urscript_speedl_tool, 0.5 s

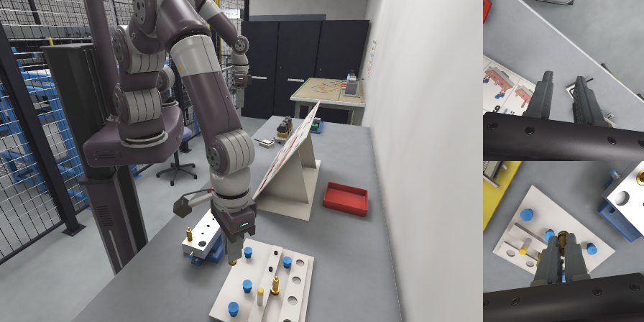R -17 396 359, 0 100 -1, -47 1 88, 11. L -5 267 1034, 0 100 0, -9 0 100, 30. Base. Camera 1353, 0 47 89, 100 0 0

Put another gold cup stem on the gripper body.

speedl(in_tool([-0.035, 0.107, -0.107, 0.00, 0.00, 0.14]), a=5) # right
rq_move(255) # right
speedl(in_tool([0.000, -0.001, 0.000, 0.00, 0.00, 0.00]), a=5) # left
rq_move(175) # left
set_base([0.000, 0.000, 0.000])
